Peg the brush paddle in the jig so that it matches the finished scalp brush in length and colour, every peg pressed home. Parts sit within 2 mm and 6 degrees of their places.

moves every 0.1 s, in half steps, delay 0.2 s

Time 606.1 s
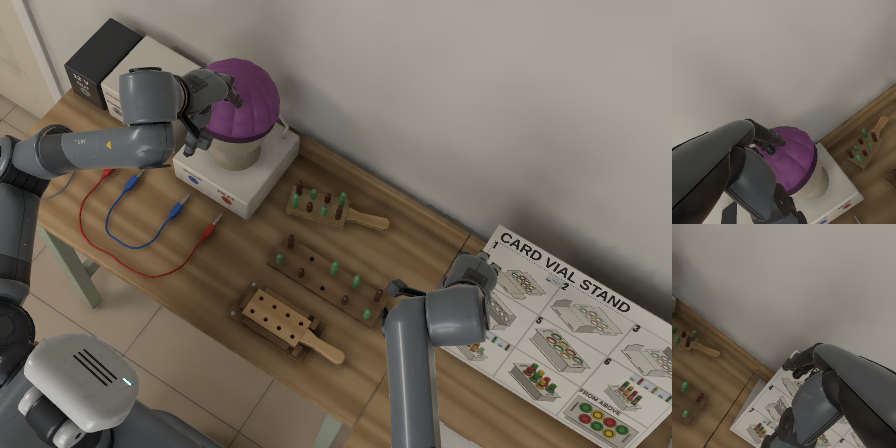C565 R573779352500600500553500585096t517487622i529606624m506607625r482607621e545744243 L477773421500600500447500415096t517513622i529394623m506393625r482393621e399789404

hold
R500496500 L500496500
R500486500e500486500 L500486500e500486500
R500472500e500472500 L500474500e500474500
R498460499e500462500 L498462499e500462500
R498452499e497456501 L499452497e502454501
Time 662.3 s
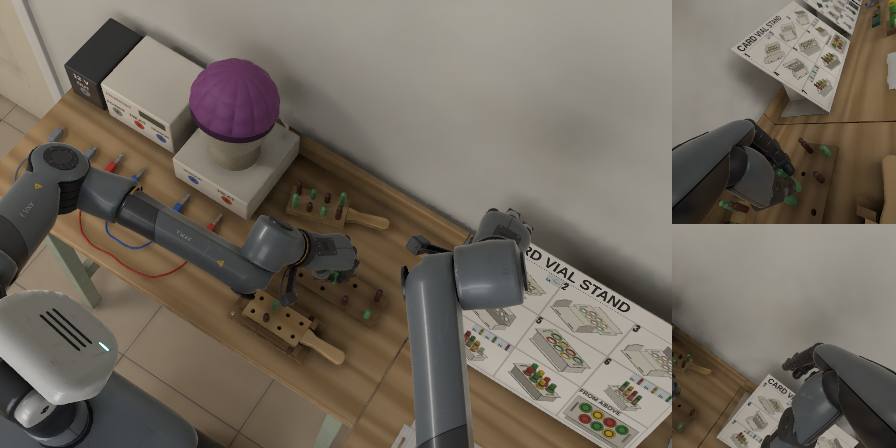C565 R573741353500600500553500585096t517487622i529606623m506607625r482607621e545706243 L530831377507600500404507473002t517462623i524444625m506443624r486458557e416779396

L418502476
L418504476
L424506477
L434508480
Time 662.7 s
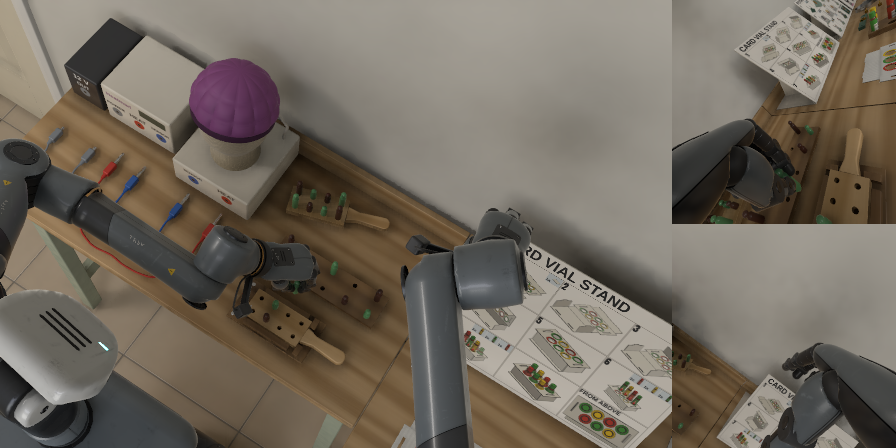C565 R573741353500600500553500585096t517487622i529606623m506607625r482607621e545706243 L512831372508600501404507473002t517462623i524444625m506443624r486458557e400780397

L449514486
L465522490
L481528494
L493530496
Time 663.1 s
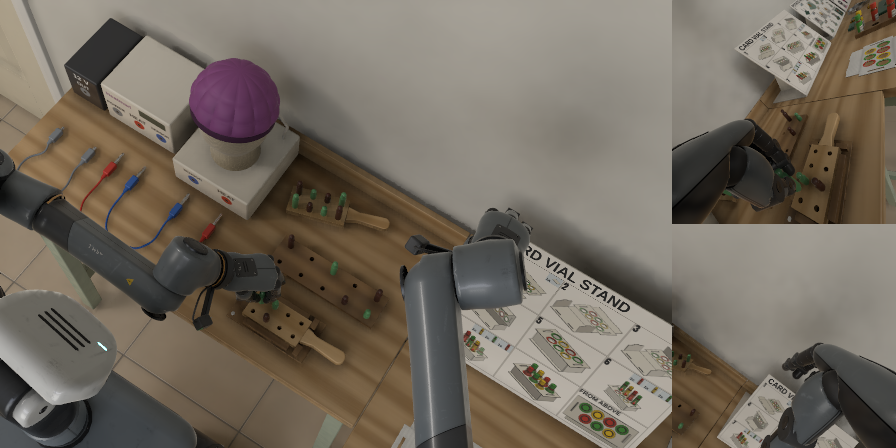C565 R573741352500600500553500585096t517487622i529606623m506607625r482607621e545706243 L498832367508600500404507473002t517462623i524444625m506443624r486458557e387780395

L498524499
L500518500e501504498
L500510500
hold
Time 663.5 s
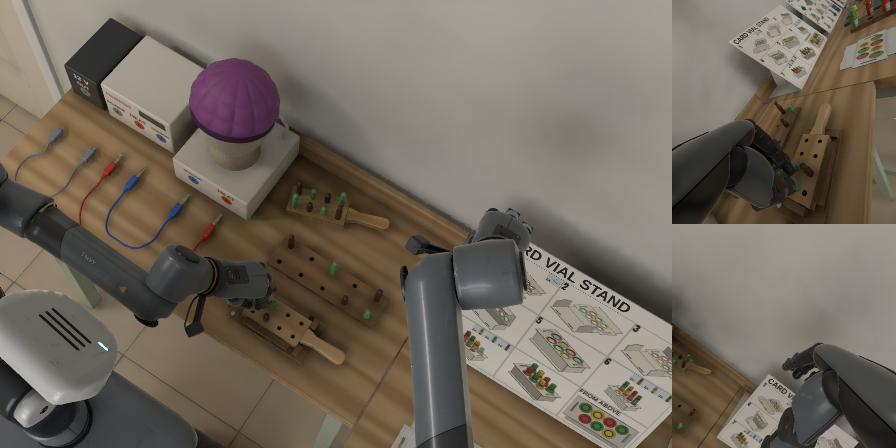C565 R573741353500600500553500585096t517487622i529606623m506607625r482607621e545706243 L495838367507600500404507473002t517462623i524444625m506443624r486458557e385783393

hold
hold
L499502502500500496500
L497506501500500491500
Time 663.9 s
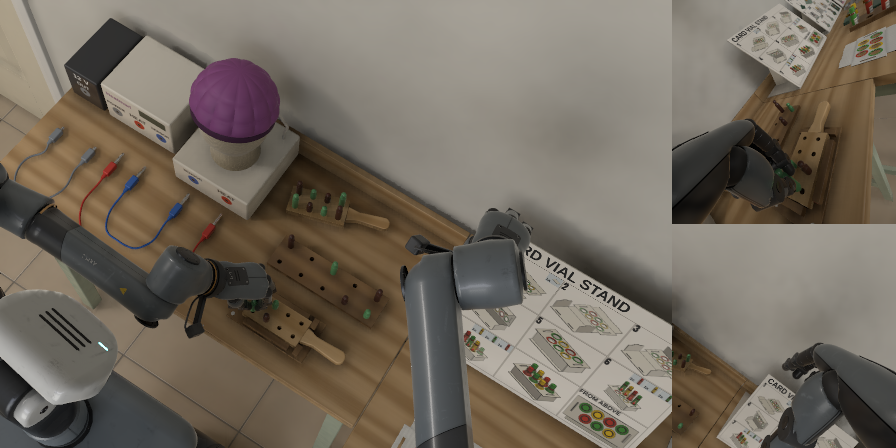C565 R573741353500600500553500585096t517487622i529606623m506607625r482607621e545706243 L495840367507600500404507473002t517462623i524444625m506443624r486458557e385783393

L494508499500500491500
L496506500
L498506499
L500506500
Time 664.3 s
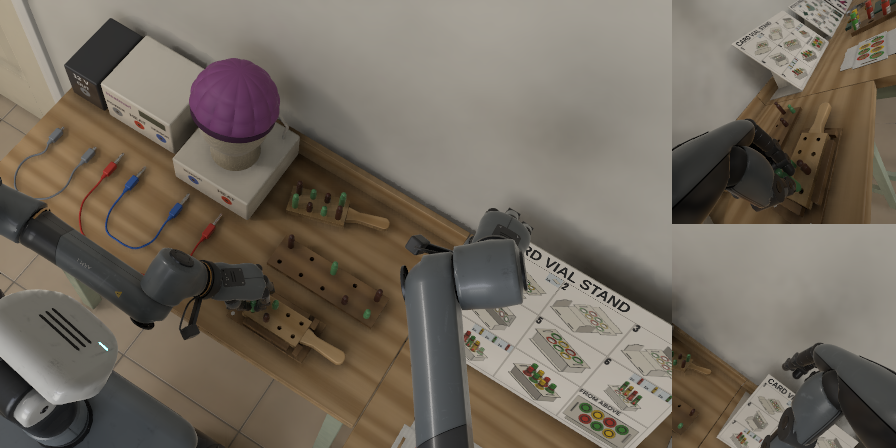C565 R573741353500600500553500585096t517487622i529606623m506607625r482607621e545706243 L495841367512599501404512473002t517462623i524444625m506443624r486458557e382784392

L500506500
L500506500
L500508500
L500508500
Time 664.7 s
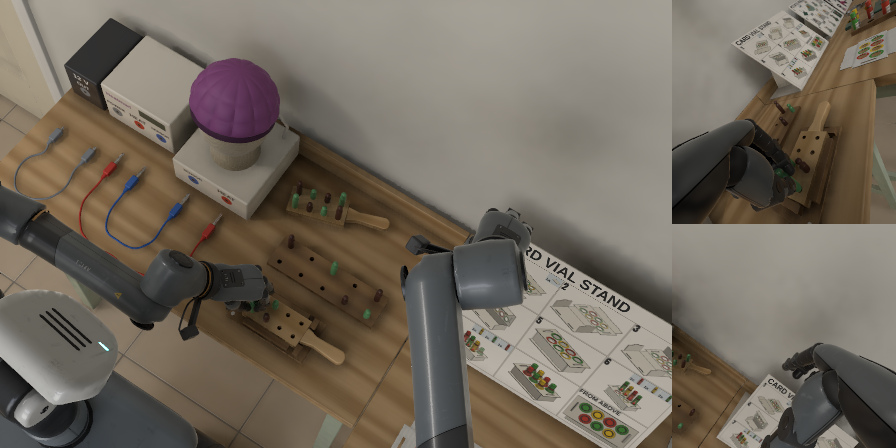C565 R573741353500600500553500585096t517487622i529606623m506607625r482607621e545706243 L495842367512599501404512473002t517462623i524444625m506443624r486458557e382785391

L500510500
L499512502
L499514502
L499516502
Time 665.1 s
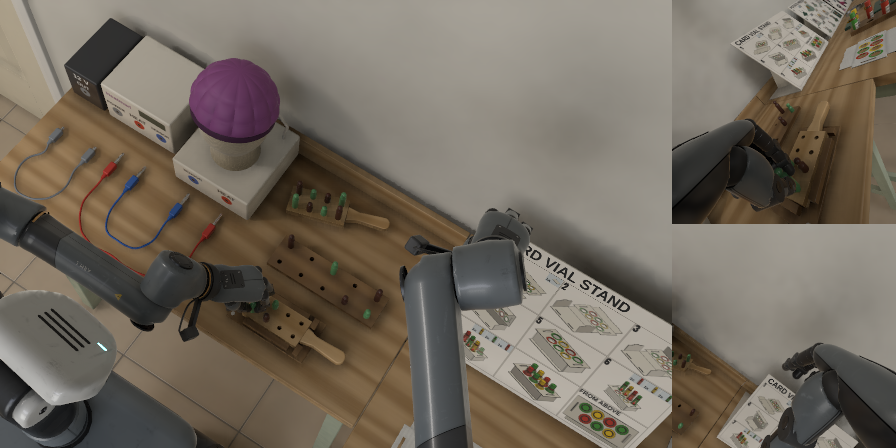C565 R573741352500600500553500585096t517487622i529606623m506607625r482607621e545706243 L495842366513599501404512473002t517462623i524444625m506443624r486458557e382785391

L499518502
L499518502
L499516502
L499518502
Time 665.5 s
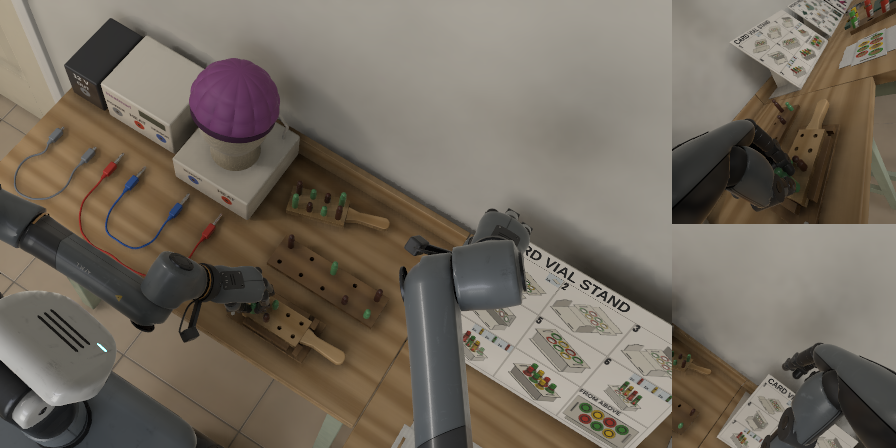C565 R573741352500600500553500585096t517487622i529606623m506607625r482607621e545706243 L495844366513599501404512473001t517461623i524444625m506443624r486458557e382786390

L499520502
L499524502
L501500503
hold
